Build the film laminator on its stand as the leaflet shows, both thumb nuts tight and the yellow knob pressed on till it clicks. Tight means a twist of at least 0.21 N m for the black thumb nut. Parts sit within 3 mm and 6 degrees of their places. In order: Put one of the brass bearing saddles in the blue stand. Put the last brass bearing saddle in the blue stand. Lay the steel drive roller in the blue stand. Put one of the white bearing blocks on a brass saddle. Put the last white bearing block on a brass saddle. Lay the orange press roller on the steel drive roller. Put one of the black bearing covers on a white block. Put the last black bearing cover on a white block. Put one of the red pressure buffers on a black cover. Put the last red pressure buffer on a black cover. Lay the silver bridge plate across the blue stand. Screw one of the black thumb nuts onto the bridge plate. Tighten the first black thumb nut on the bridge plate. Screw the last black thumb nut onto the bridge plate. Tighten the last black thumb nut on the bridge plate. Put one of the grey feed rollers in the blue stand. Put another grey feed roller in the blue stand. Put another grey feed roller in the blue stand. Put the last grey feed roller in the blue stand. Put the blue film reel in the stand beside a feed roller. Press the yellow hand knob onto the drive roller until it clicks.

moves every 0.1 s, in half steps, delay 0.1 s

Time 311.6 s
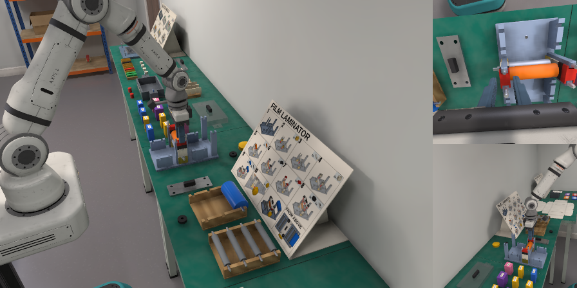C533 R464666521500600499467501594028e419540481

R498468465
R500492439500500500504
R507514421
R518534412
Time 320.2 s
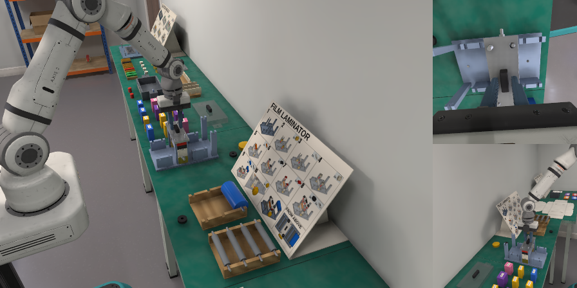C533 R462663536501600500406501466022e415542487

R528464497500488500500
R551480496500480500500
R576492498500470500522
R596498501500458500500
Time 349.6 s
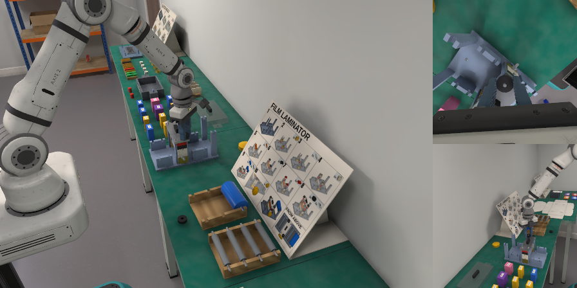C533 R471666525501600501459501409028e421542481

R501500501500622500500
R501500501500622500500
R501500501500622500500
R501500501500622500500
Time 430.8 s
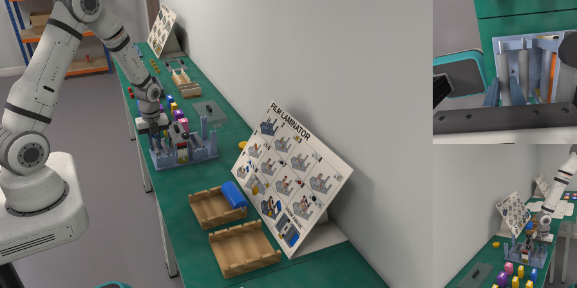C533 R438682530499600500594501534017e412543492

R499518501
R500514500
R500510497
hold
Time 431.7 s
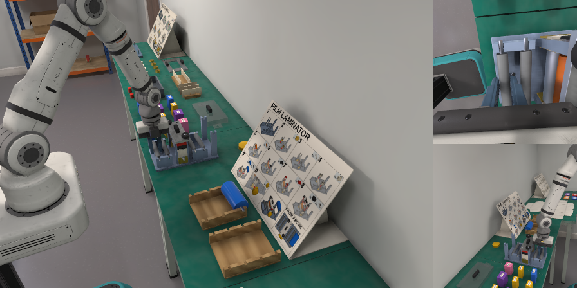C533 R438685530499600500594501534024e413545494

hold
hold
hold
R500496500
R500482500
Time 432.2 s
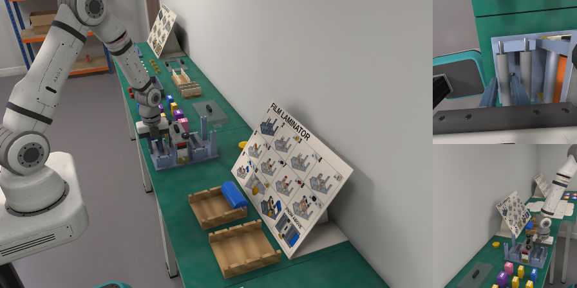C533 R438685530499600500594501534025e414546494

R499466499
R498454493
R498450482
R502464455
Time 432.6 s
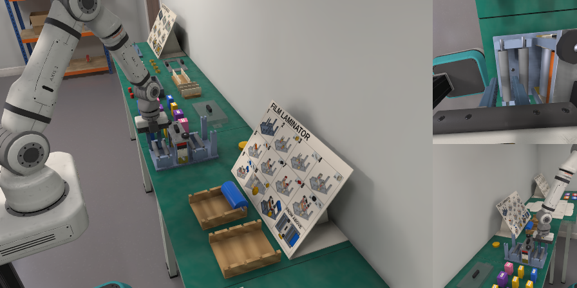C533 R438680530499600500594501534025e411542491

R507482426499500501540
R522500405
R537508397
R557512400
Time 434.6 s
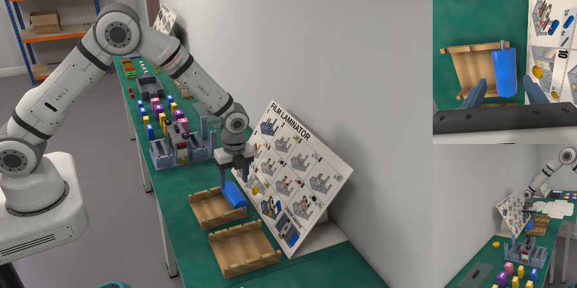C533 R509674466499600500592501538065e445551453

R500504500
hold
hold
R499512501
R499524501
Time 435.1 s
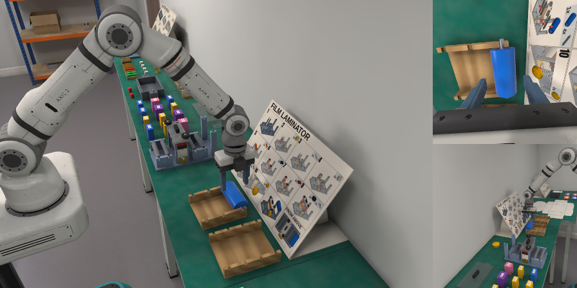C533 R509675466499600500592501538065e446552453

R499540501
R500546500
R500548500
R503540500
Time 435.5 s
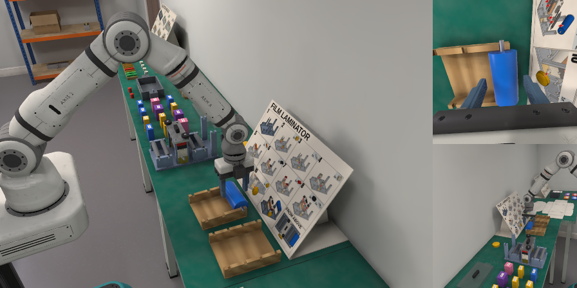C533 R509684466499600500592501538065e449556454

R500528500
R500516500
R499508499
hold
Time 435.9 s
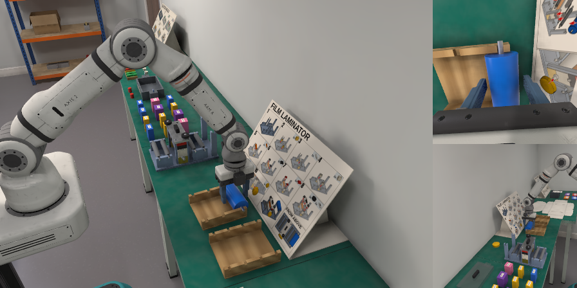C533 R509689466499600500592501538065e452559454

hold
R500498500500500500476
hold
hold
hold
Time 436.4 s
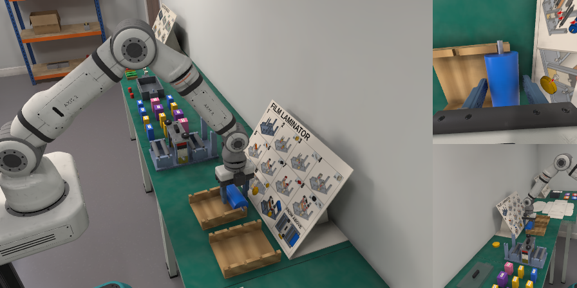C533 R509689466499600500592501538062e453560454

hold
hold
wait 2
R500484500
R499466501
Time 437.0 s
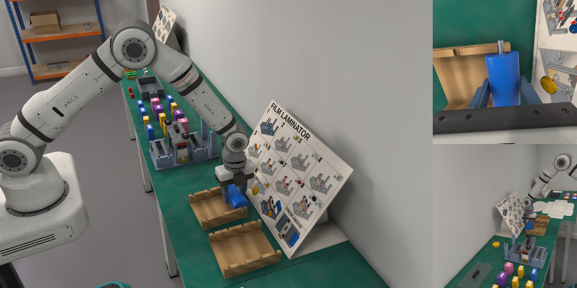C533 R509689466499600500592501538049e453560454

R496452510
R492446526
R486450553500502500500
R479454577
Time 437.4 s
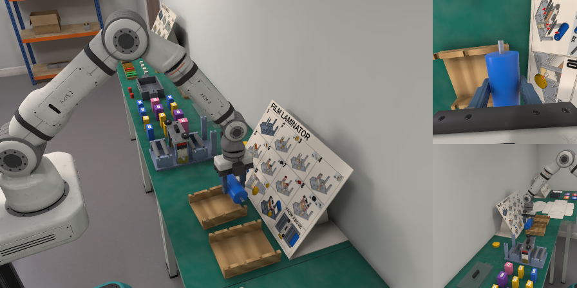C533 R508681468499600500592501538049e449555455

R472454593
R471446597500502500500
R472440595
R477436594
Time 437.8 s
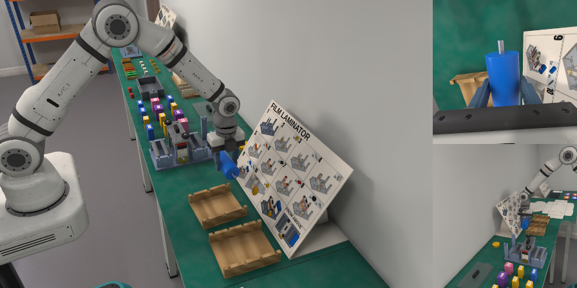C533 R503672485499600500593501537049e441549463

R478444598501502501500
R477456602
R473468607500502500500
R473474610500502500500
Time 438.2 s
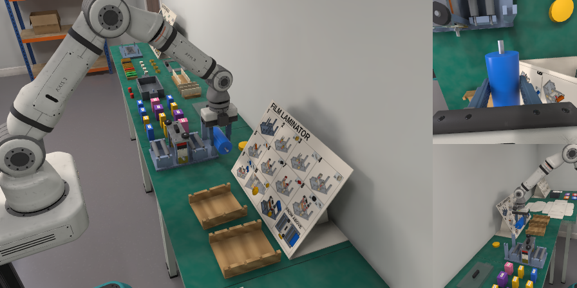C533 R498660508499600500593501536049e435546471

R471482611500502500500
R474488611
R476498607500502500500
R477502600
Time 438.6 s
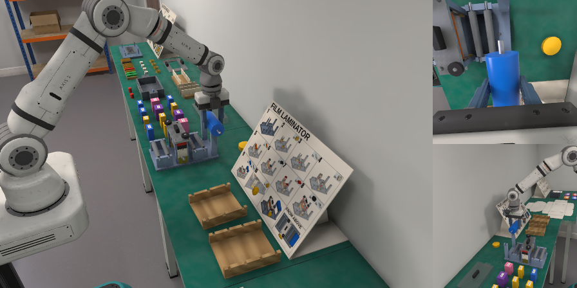C533 R492657531499600500594501534049e431549481

R481510581
R484514563
R490516537
R495514517
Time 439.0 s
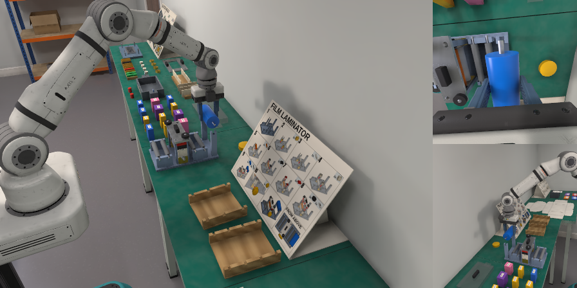C533 R488659545499600499594501534049e430555491

R499506507
hold
hold
hold
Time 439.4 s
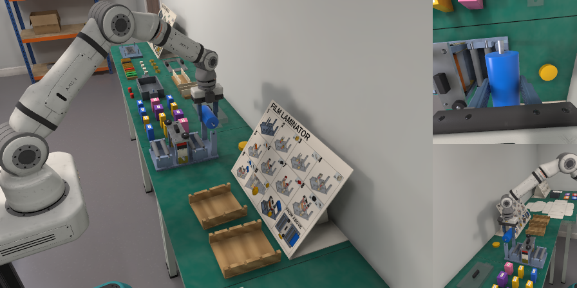C533 R488661548499600500594501534049e431557493

R500498497
hold
hold
R500498497
hold
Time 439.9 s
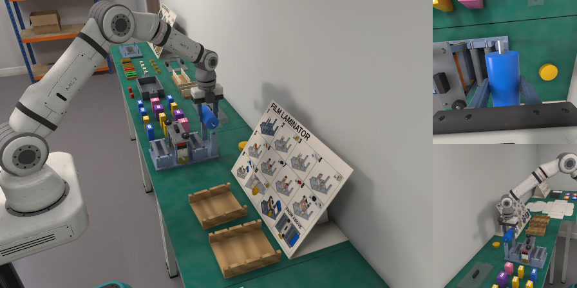C533 R488661548499600500594501534049e431556493

hold
hold
R499498499501502501500
R499500499
R499508499
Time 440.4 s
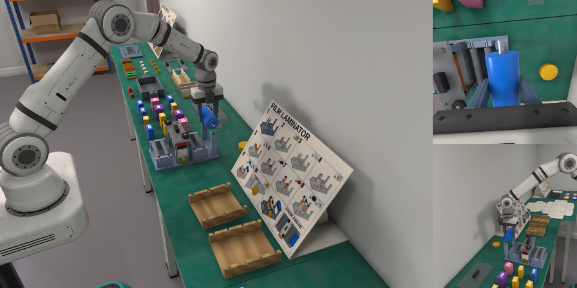C533 R488661547499600500594501533049e431556492

R500516500501500499500
R500522500
R500522500
R499524499
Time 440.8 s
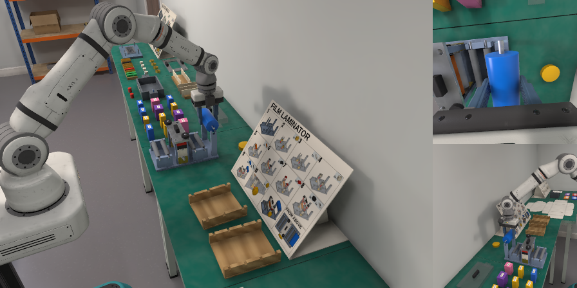C533 R488664547499600501594501533049e431557493

R499522499
R500518500
R499512499
hold
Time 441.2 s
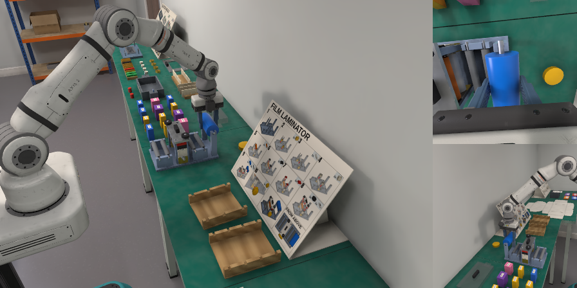C533 R488669547499600501594501533049e433560494

hold
hold
R500500500500500500514
R500500500500500500510
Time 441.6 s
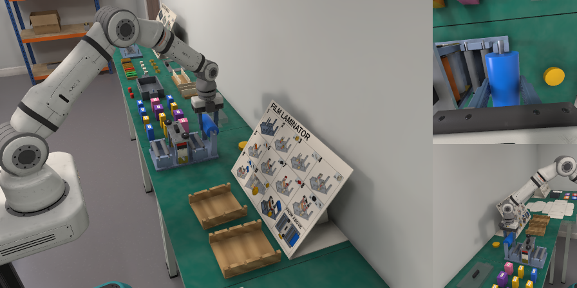C533 R488670547499600501594501533049e433560494

hold
hold
R499492499
R499478499
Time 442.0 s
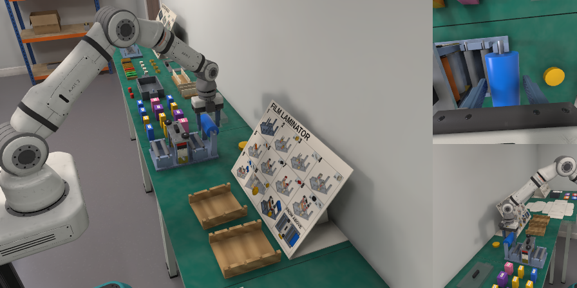C533 R488670547499600501594501533063e433560494

R500458500
R500442500500500500506
R510440501496498499500
R524450501493496496500
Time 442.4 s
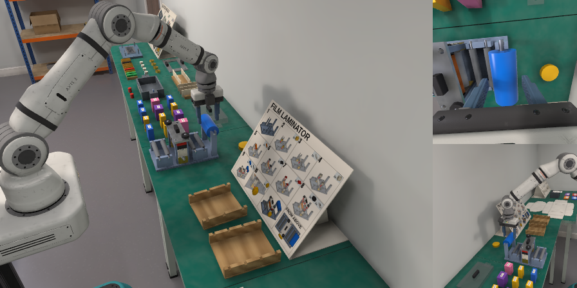C533 R488661547499600501594501533059e431557492

R551468507487490490506
R579482512480484486500
R595500516471480484500
R599518518466478481500
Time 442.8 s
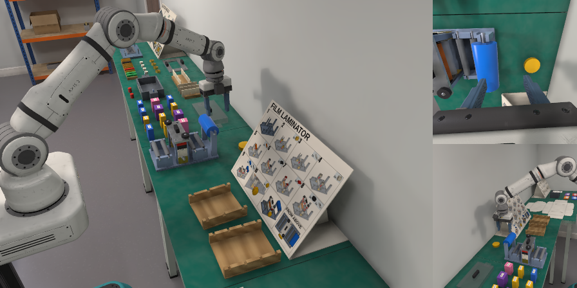C533 R500655549507599490591498541065e433560495

R591542509464476480500
R581566497463476481500
R566582486466480484500
R551588482471484486500
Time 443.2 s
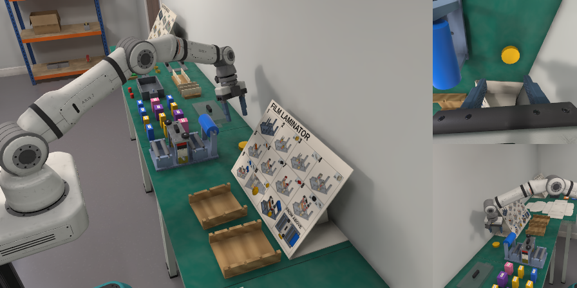C533 R517665550522592468583499556065e441584505

R534580482481488491500
R521568487
R511550491
R506534497
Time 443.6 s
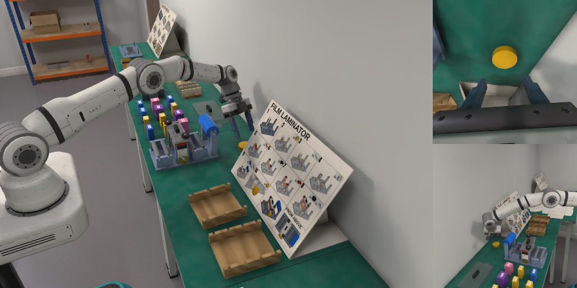C533 R524680547529587460579501561065e444601508

R501518499
hold
hold
hold
R500500500
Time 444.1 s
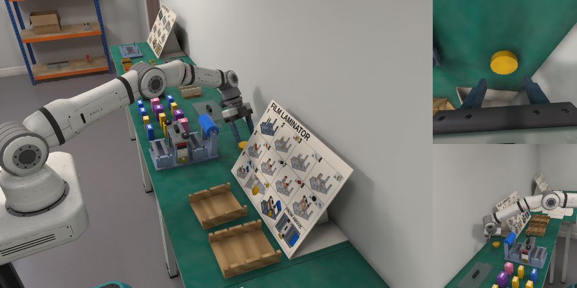C533 R524684547529587460579501561065e445605508

hold
R500508500
R497518503
R497532503
R497540503
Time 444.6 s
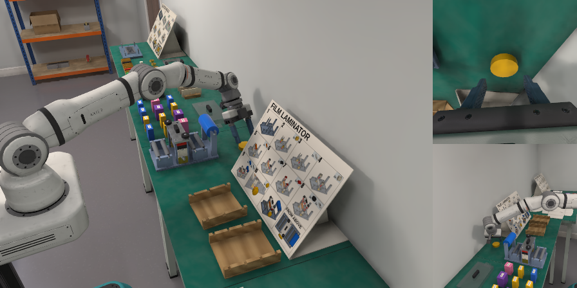C533 R524686547529587460579501561065e445606508

R499538501
R500528500
R500514500
hold
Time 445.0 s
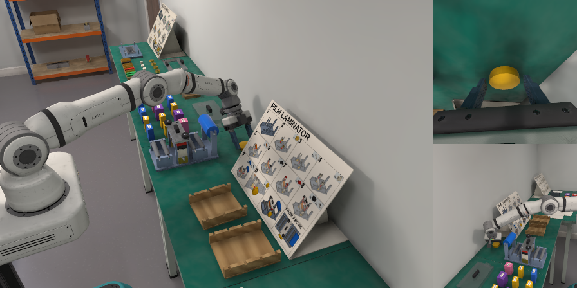C533 R524693547529587460579501561065e445612509

hold
hold
R500500500500500500480
hold
hold
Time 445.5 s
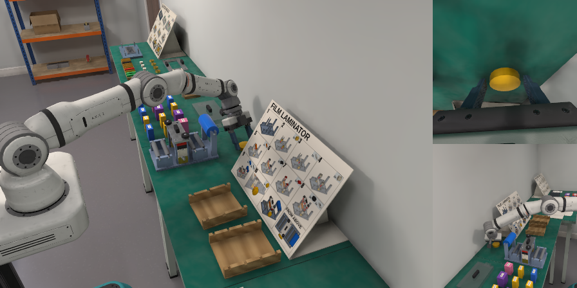C533 R524694547529587460579501561062e445612509

hold
hold
hold
R500498500500500500490
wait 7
R499498501
hold
hold
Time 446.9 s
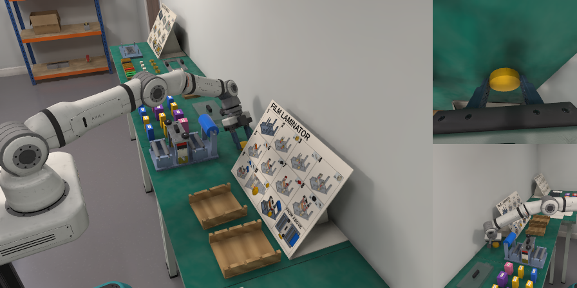C533 R524694547529587460579501561052e445612509

hold
R500484500
R500466497
R500442489501502501500
R498430476502504504500
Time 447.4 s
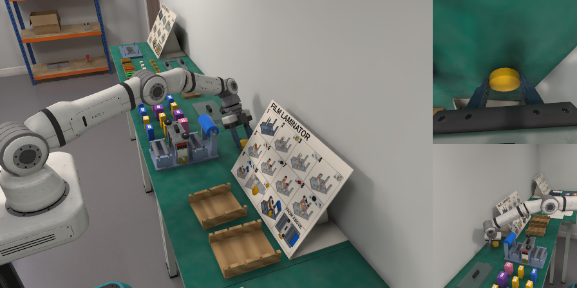C533 R524691548529587460579501561052e445610509

R490424452505506513500
R479430430506510522500
R463444412512512534500
R450464408516514541500
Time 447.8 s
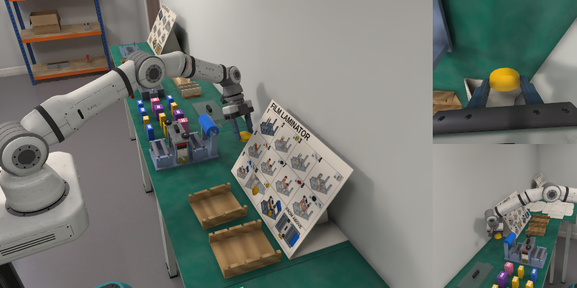C533 R522676539521590462581506558052e446592503

R440480415524516545500
R433492428529518547500
R432498444535518547500
R434502459539518546500
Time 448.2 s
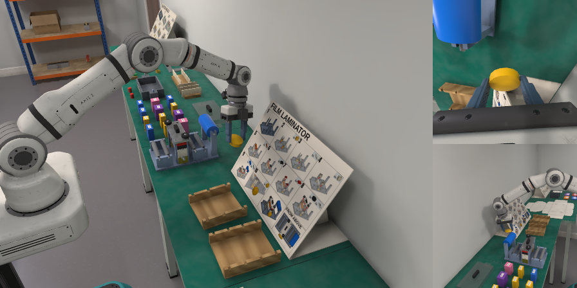C533 R511671522490596475583522552052e448575489

R441502472543518541500
R449502481546520536500
R460500490547522531500
R467500494550526529500
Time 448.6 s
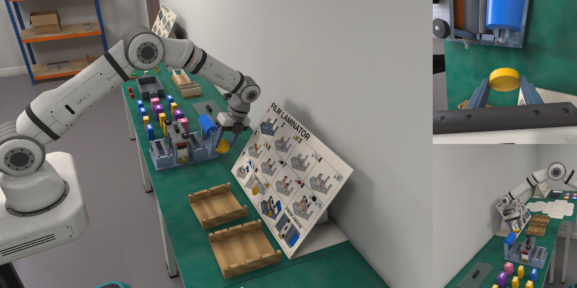C533 R500670515461592506581531549052e452569477

R476502493550528526500
R480504492550530523500
R480512489546534522500
R476520488540536522500
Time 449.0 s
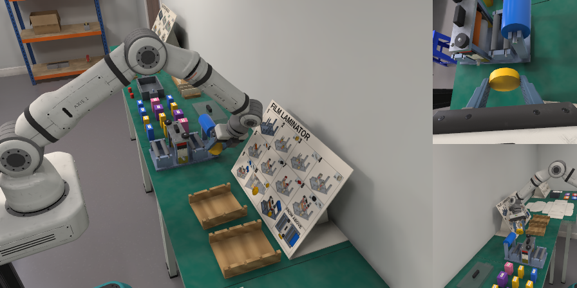C533 R494671513450575543585530544052e456569466

R456534488533532523500
R436542492527528526500
R421544499516520527500
R417538503506510525500
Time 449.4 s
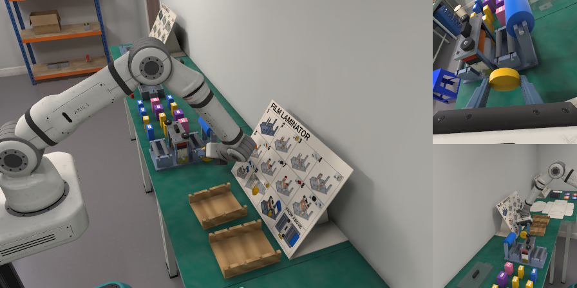C533 R488676511453556568588534533052e460572458

R424530507502502521500
R436522506502498516500
R456514502499498510500
R473508502497498506500
